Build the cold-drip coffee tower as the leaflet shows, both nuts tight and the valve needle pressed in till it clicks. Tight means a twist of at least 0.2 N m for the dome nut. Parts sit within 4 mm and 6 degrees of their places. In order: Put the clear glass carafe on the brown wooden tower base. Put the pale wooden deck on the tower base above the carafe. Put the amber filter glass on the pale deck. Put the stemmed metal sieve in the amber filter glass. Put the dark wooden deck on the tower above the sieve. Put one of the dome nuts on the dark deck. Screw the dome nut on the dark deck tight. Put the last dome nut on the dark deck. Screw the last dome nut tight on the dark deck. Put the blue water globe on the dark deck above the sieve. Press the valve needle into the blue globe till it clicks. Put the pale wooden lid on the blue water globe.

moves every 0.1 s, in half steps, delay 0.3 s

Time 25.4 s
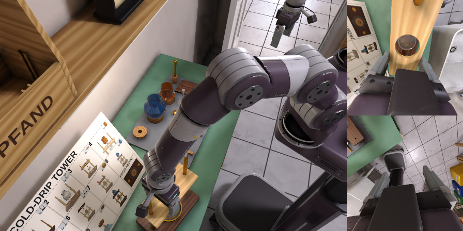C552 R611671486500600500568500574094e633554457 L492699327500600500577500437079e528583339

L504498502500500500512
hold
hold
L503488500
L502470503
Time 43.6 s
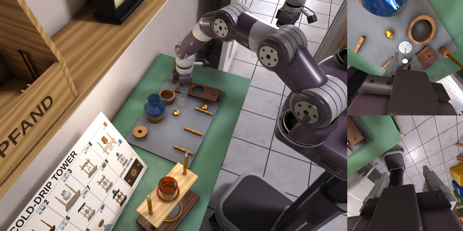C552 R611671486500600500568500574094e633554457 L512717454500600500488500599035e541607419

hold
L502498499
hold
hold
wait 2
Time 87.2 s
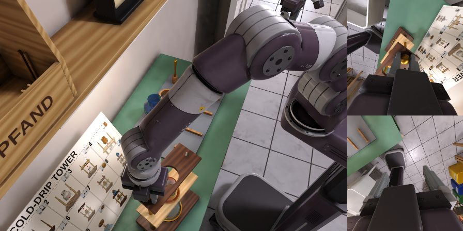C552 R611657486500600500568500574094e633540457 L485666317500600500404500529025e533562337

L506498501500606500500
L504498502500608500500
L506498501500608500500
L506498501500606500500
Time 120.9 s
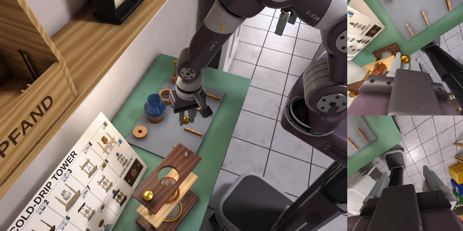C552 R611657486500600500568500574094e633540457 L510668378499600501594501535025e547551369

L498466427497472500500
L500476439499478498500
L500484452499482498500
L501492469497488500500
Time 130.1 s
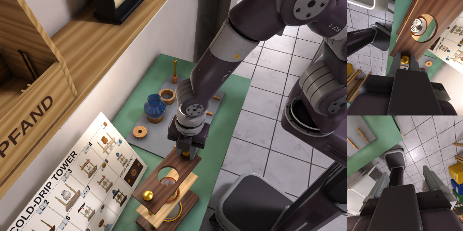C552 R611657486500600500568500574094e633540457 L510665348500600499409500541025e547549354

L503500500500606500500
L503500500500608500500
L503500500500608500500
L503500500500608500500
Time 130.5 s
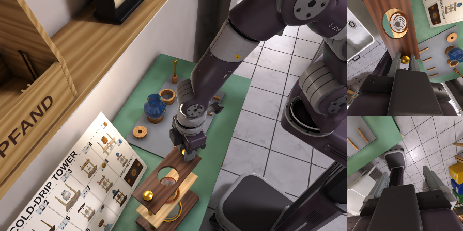C552 R611657486500600500568500574094e633540457 L510665348499600499468500595025e547549354

L503500500500606500500
L503500500500606500500
L503500500500606500500
L503500500500608500500
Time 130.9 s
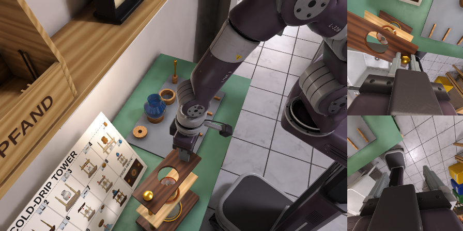C552 R611657486500600500568500574094e633540457 L510665348499600500548500588025e547549354

L503500500500608500500
L503500500500606500500
L503500500500606500500
L502500499500608500500
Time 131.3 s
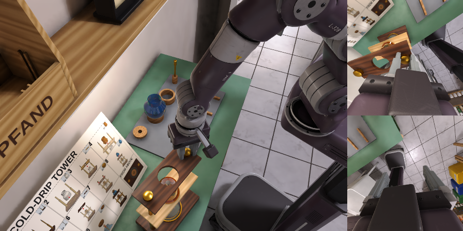C552 R611657486500600500568500574094e633540457 L510665348500600501597500524025e547549354

L502500499500608500500
L502500499500608500500
L502500499500598500500
L502500499500560500500
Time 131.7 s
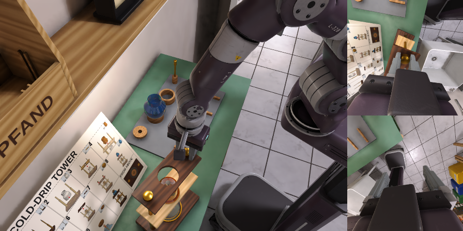C552 R611657486500600500568500574094e633540457 L510665348500600501584500445025e547549354

L502500499500520500500
hold
hold
L502500499500454500515
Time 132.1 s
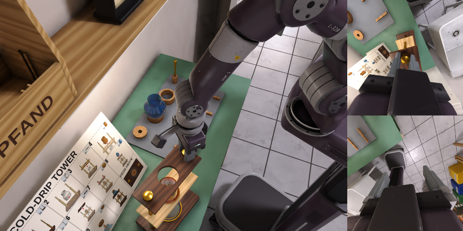C552 R611657486500600500568500574094e633540457 L510665348501600501540500408025e547549354

L502500499500408500510
L502500499500394500500
L503498500498394501500
L503498500498392501500
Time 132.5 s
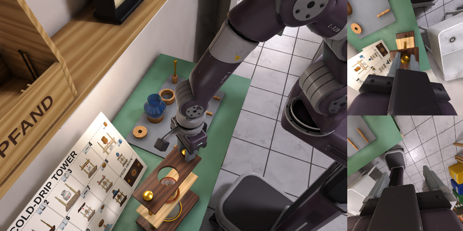C552 R611657486500600500568500574094e633540457 L510665348501600501552500415025e547549353

L501498502500392500500
L501498502500392500500
L503498500500394500500
L502498499500394500500
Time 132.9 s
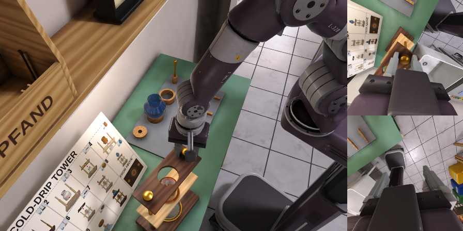C552 R611657486500600500568500574094e633540457 L510666348500600500600500490035e547549354

L502498499500392500500
L502500499500392500500
L503500500500394500500
L503498500500394500500
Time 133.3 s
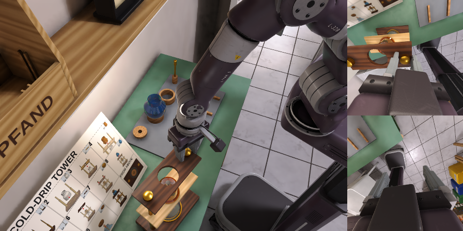C552 R611657486500600500568500574094e633540457 L510666348499600500581501558035e547549354

L504498499501394502500
L503498498501394502500
L502498499500392500500
L502498499500394500500
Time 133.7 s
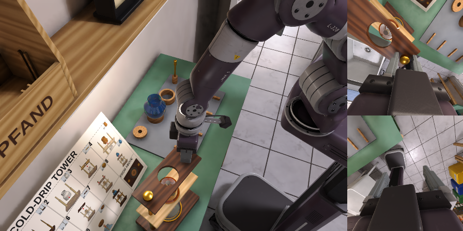C552 R611657486500600500568500574094e633540457 L510666348500600499512501599035e547549354

L503498500500394500500
L503498500500394500500
L503500500500392500500
L503500500501392502500
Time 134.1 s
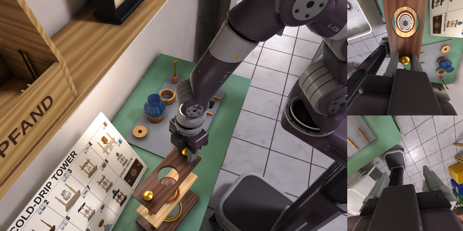C552 R611657486500600500568500574094e633540457 L510666348500600499435501576035e547549354

L502498499501392502500
L502498499500394500500
L503498500500394500500
L503498500500394500500
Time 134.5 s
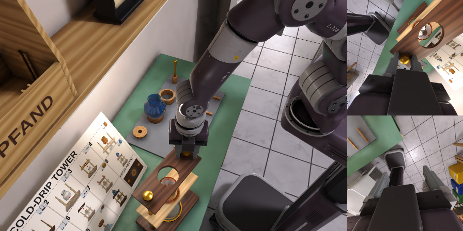C552 R611657486500600500568500574094e633540457 L510666348500600500400500494035e547550354

L503498500500394500500
L503498500498392501500
L503498500498400501500
L503498500500440500500
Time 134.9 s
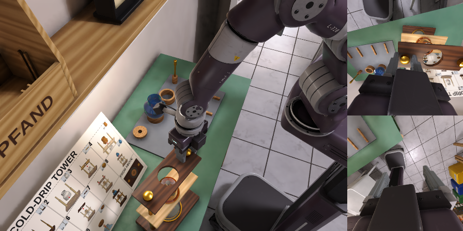C552 R611657486500600500568500574094e633540457 L510666348501600500436501423035e547550354

L502498499500480500500
hold
L503498500500500500500
L503498500
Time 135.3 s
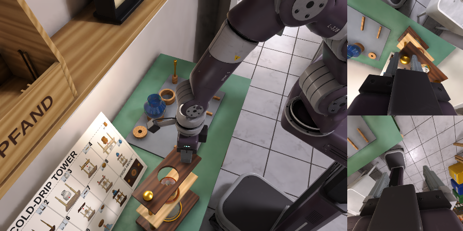C552 R611657486500600500568500574094e633540457 L510666348501600500489500401035e547549354

L503498500500508500481
L502498499500546500500
L503498500500586500500
L503498500500606500500
L503498500500608500500
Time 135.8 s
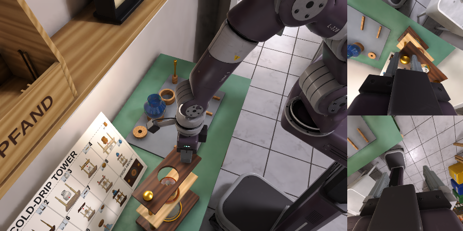C552 R611657486500600500568500574094e633540457 L510666348501600500488500401025e547549354

L503498500500606500500
L503498500500606500500
L503498500500608500500
L503498500500608500500
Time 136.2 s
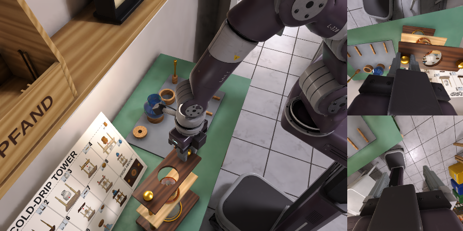C552 R611657486500600500568500574094e633540457 L510666348501600500424500435025e547549354

L503498500500608500500
L503498500500606500500
L502498499500606500500
L502498499500606500500
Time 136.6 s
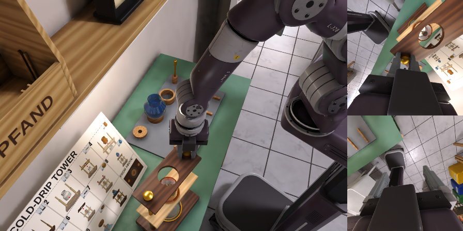C552 R611657486500600500568500574094e633540457 L510666348500600499401500511025e547549354

L502498499500608500500
L503498500500608500500
L503498500500606500500
L503498500500606500500
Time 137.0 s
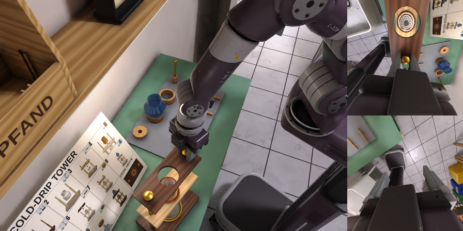C552 R611657486500600500568500574094e633540457 L510666348500600499441500580025e547549354

L503498500500608500500
L503498500500608500500
L503498500500608500500
L503500500500606500500
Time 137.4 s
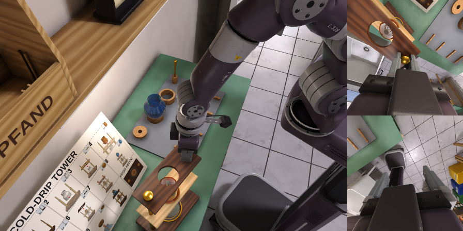C552 R611657486500600500568500574094e633540457 L510666348499600500519500598025e547549354

L503500500500606500500
L503500500500606500500
L503500500500606500500
L503498500500608500500
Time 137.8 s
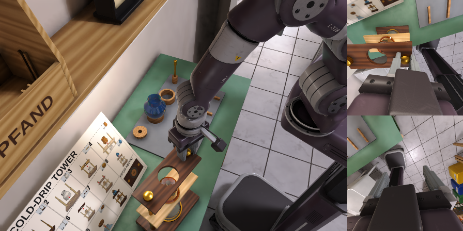C552 R611657486500600500568500574094e633540457 L510666348500600500585500553025e547549354

L503498500500608500500
L503498500500606500500
L502498499500606500500
L502498499500600500500
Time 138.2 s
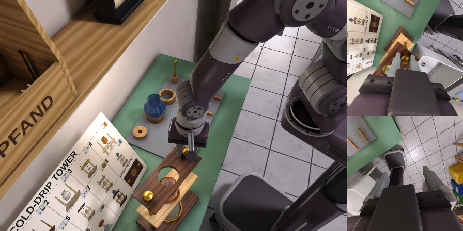C552 R611657486500600500568500574094e633540457 L510666348500600501596500473025e547549354

L500498500500562500500
hold
hold
hold
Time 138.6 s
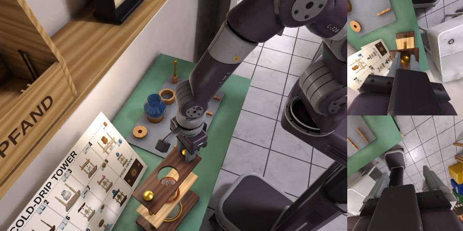C552 R611657486500600500568500574094e633540457 L510666348501600501556500417025e546550353

L502498499498454501514
L502498499498408501510
L503498500500394500500
L503498500500394500500
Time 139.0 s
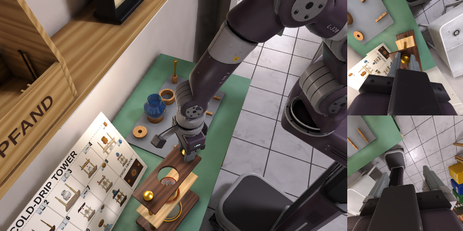C552 R611657486500600500568500574094e633540457 L510666348501600501540500408025e546550354

L502498499500394500500
L503498500500392500500
L503500500500394500500
L503500500500394500500
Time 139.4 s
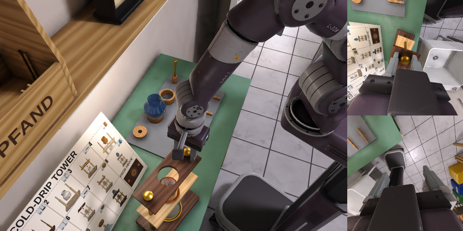C552 R611657486500600500568500574094e633540457 L510666348500600500592500460035e547549354

L503498500500392500500
L504496499500392500500
L503498498500394500500
L502498499500394500500
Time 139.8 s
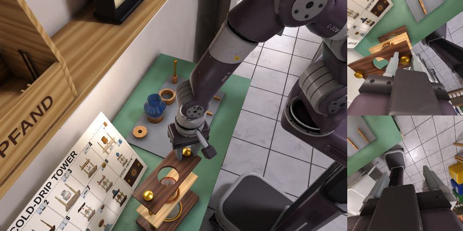C552 R611657486500600500568500574094e633540457 L510666348500600500595500531035e547550354

L502498499500392500500
L503498500500394500500
L503498500500394500500
L503498500500394500500
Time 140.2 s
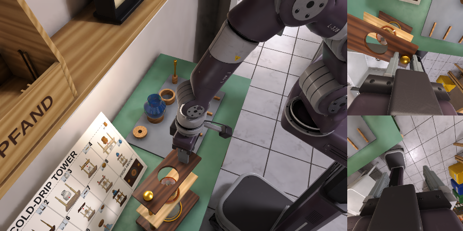C552 R611657486500600500568500574094e633540457 L510666348500600500542500591035e547549354

L502498499501394502500
L502500499501392502500
L503498500500392500500
L503498500500392500500
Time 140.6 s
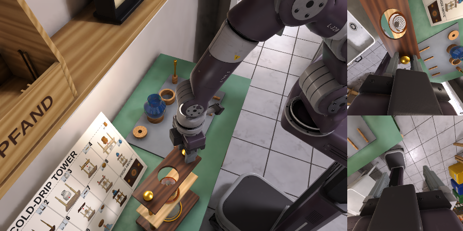C552 R611657486500600500568500574094e633540457 L510666348500600499453501588035e547549354

L502498499500394500500
L502498499500394500500
L503498500500394500500
L503498500500394500500
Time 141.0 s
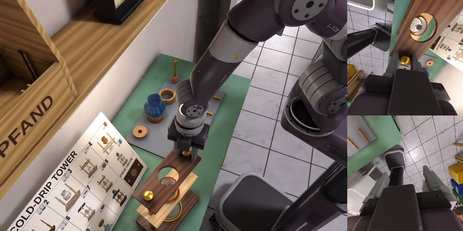C552 R611657486500600500568500574094e633540457 L510666348500600500403500524035e547549354

L503498500500394500500
L503498500498394501500
L503498500498394501500
L503498500500400500500
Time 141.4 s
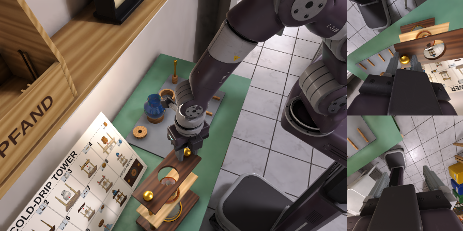C552 R611657486500600500568500574094e633540457 L510666348501600500416501446035e546549354

L502498499500438500500
L502498499
hold
hold
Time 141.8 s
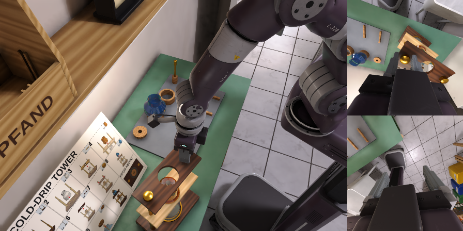C552 R611657486500600500568500574094e633540457 L510666348501600500480500402035e547549354

L503498500500546500481
L503498500500592500500
L502498499500606500500
L503498500500608500500
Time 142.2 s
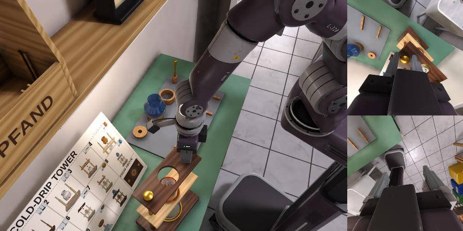C552 R611657486500600500568500574094e633540457 L510666348501600500490500401035e547549354

L503498500500608500500
L503498500500608500500
L502500499500606500500
L502500499500606500500
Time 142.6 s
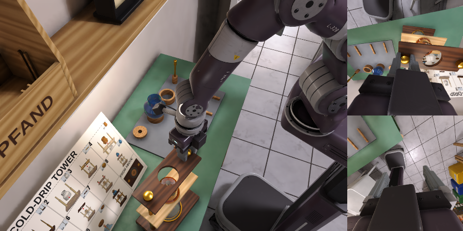C552 R611657486500600500568500574094e633540457 L510666348501600500431500427025e547549354

L502500499500608500500
L502500499500608500500
L502500499500606500500
L502498499500606500500
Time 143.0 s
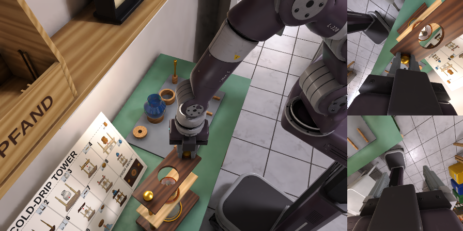C552 R611657486500600500568500574094e633540457 L510666348500600499401500511025e547549354

L502498499500606500500
L502498499500608500500
L502498499500608500500
L502498499500606500500
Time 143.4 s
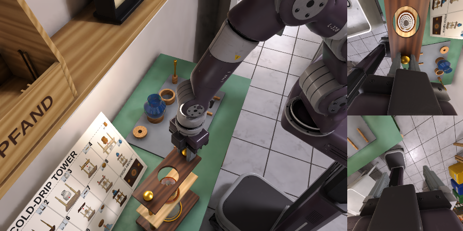C552 R611657486500600500568500574094e633540457 L510666348499600500441500581025e547549354

L502500499500608500500
L502498499500608500500
L503498500500606500500
L503498500500606500500
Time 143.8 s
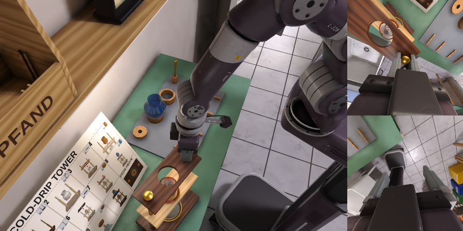C552 R611657486500600500568500574094e633540457 L510666348499600500519500598025e547549354

L503498500500608500500
L503498500500608500500
L503498500500606500500
L503498500500606500500
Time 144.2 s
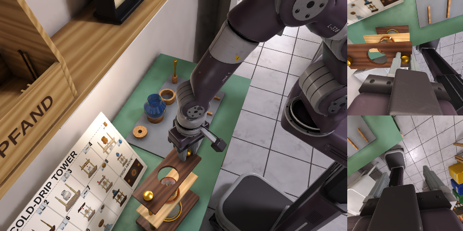C552 R611657486500600500568500574094e633540457 L510666348500600500579500561025e547549354

L503498500500608500500
L503498500500606500500
L503498500500608500500
L503498500500600500500
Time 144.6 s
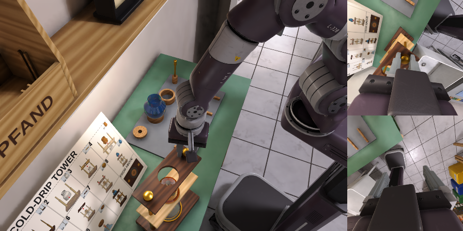C552 R611657486500600500568500574094e633540457 L510666348500600501596500473025e547549353

L503498500500562500500
hold
hold
L503498500500500500500
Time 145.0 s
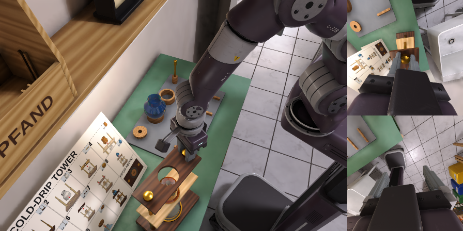C552 R611657486500600500568500574094e633540457 L510666348501600500548500412025e547550354

hold
L503498500500492500515
L503498500500454500510
L503500500500414500500
L502500499500398500500
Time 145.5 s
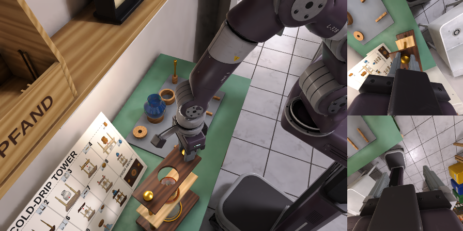C552 R611657486500600500568500574094e633540457 L510666348501600500539500408025e546550354

L502498499500394500500
L502498499500392500500
L503498500500394500500
L503498500500394500500
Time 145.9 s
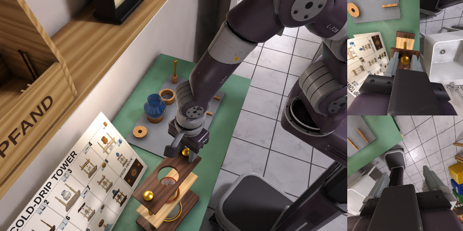C552 R611657486500600500568500574094e633540457 L510666348500600501575500434035e546550353

L503498500500392500500
L503498500500392500500
L502498499500394500500
L502498499500394500500
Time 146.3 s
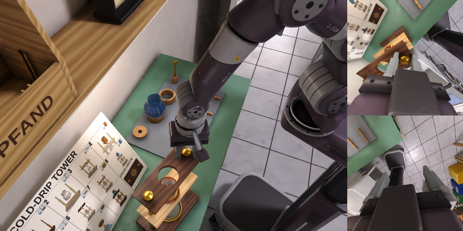C552 R611657486500600500568500574094e633540457 L510666348500600501599500510035e547549353

L503498500500392500500
L503498500500394500500
L502500499500394500500
L502500499500394500500
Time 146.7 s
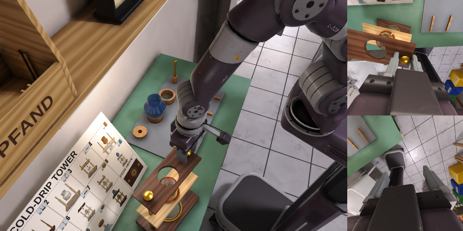C552 R611657486500600500568500574094e633540457 L510666348499600500551500586035e547549354

L503498500500392500500
L503498500500392500500
L502498499501392502500
L502498499501394502500
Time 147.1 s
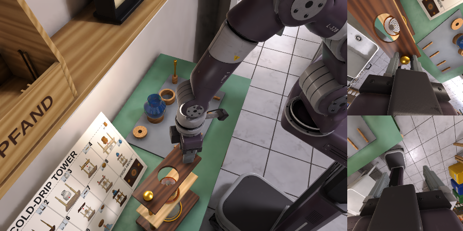C552 R611657486500600500568500574094e633540457 L510666348500600499472501596035e546549354

L503498500500394500500
L503498500500392500500
L503498500500394500500
L503498500500394500500
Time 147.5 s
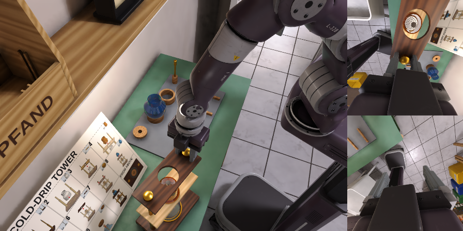C552 R611657486500600500568500574094e633540457 L510666348500600499411500545035e546549354

L503498500501394502500
L502498499501394502500
L502496499500392500500
L503498500500392500500
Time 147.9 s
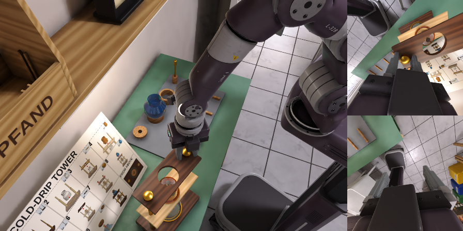C552 R611657486500600500568500574094e633540457 L510666348501600500407501464035e546550354

L503498500500402500500
L504498499500440500500
L504498499498480501500
hold
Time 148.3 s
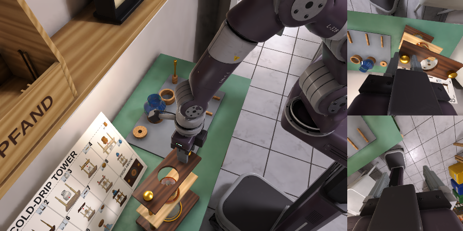C552 R611657486500600500568500574094e633540457 L510666348500600501463501407035e546550354

hold
L502498499500546500481
L502498499500592500500
L502500499500606500500
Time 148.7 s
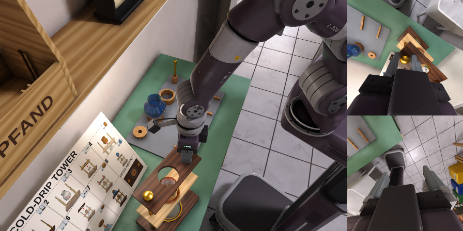C552 R611657486500600500568500574094e633540457 L510666348500600500489500401035e547549354

L500500500500608500500
L502500499500608500500
L502500499500606500500
L502500499500606500500
